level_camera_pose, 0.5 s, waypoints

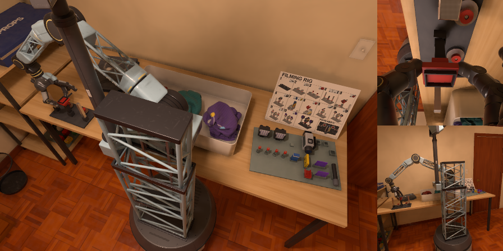R -740 1036 986, 29 95 -9, 37 -3 93, 48, tips 0 -37 175, 30 95 176, 0 34 178, -30 94 176. Base. Camera 1181, 0 79 61, 100 0 0
R315759497529595491537497593048t500500500i500500500m500500500r500500500 B500500500

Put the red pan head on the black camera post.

R315761497529595491537497593033t500525492m500463487r500501500
